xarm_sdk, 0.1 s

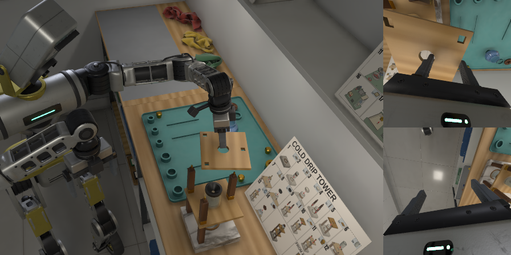R 403 5 361, 0 0 -100, 0 100 0, 110. L 455 429 314, 10 10 -99, -78 63 -1, 62. Base. Camera 1059 -234 1205, -54 48 -69, 63 77 4
right.set_servo_cartesian([403.4, 4.6, 361.2, -179.9, 0.0, 180.0])
right.set_gripper_position(850)
left.set_servo_cartesian([455.1, 429.3, 314.5, -179.2, 8.0, -128.9])
left.set_gripper_position(476)
base.move(0.0, 0.0, 0.0)

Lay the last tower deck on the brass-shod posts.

right.set_servo_cartesian([403.4, 4.4, 361.4, -180.0, 0.0, 180.0])
left.set_servo_cartesian([478.2, 384.5, 329.5, -179.2, 8.0, -120.9])
left.set_gripper_position(334)
